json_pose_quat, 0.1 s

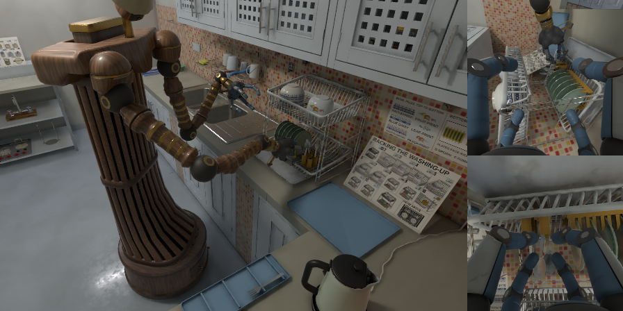R 816 220 123, 64 59 -49, -17 73 66, 39, tips 0 -29 178, 29 0 178, 0 30 178, -30 0 178. L 498 411 322, 78 -55 -32, -61 -52 -59, 130, tips 0 75 179, 74 0 179, 0 -75 179, -74 0 179. Base. Camera 798 -1179 980, -20 82 -54, 97 24 0
{"right": {"position": [0.816, 0.220, 0.123], "rotation": [0.349, 0.049, 0.862, 0.364], "gripper": 0.039, "thumb": [0.000, -0.029, 0.178], "index": [0.029, 0.000, 0.178], "middle": [0.000, 0.030, 0.178], "ring": [-0.030, 0.000, 0.178]}, "left": {"position": [0.498, 0.411, 0.322], "rotation": [0.018, -0.649, 0.487, -0.584], "gripper": 0.130, "thumb": [0.000, 0.075, 0.179], "index": [0.074, 0.000, 0.179], "middle": [0.000, -0.075, 0.179], "ring": [-0.074, 0.000, 0.179]}, "base": [0.000, 0.000, 0.000]}

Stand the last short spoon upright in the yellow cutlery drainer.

{"right": {"position": [0.824, 0.213, 0.123], "rotation": [0.324, -0.020, 0.864, 0.385], "gripper": 0.033, "thumb": [0.000, -0.027, 0.178], "index": [0.027, 0.000, 0.177], "middle": [0.000, 0.027, 0.177], "ring": [-0.026, 0.000, 0.177]}, "left": {"index": [0.075, 0.000, 0.179], "ring": [-0.075, 0.000, 0.179]}}
